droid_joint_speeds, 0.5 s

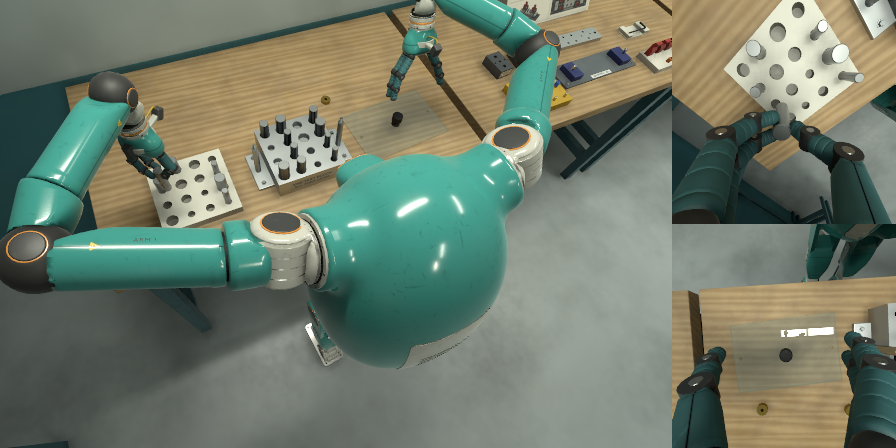R joints 74 68 -48 102 110 -115 -33, 371 -273 1048, -34 1 -94, 2 100 0, 126, tips 0 -75 146, 12 74 147, -12 74 147. L joints 68 98 -55 114 -77 88 -101, 371 399 1023, 0 0 -100, -71 -70 0, 10, tips 0 14 145, 12 -13 146, -12 -14 147. Torso joints 486. Base. Camera -211 302 1771, 37 -26 -89, -43 -90 8

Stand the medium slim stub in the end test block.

[0.00, 0.00, 0.00, 0.00, 0.00, 0.00, 0.00, 0.00, 0.000, 0.000, 0.000, 0.000, 0.000, 0.000, 0.000, 0.000, 0.000, 0.43, -0.47, 0.04, 0.15, 0.09, 0.32, 0.71, 1.00, 0.000, 0.000, 0.000, 0.000, 0.000, 0.000, 0.000, 0.000, 0.000, 0.001, 0.000, 0.000, 0.000]
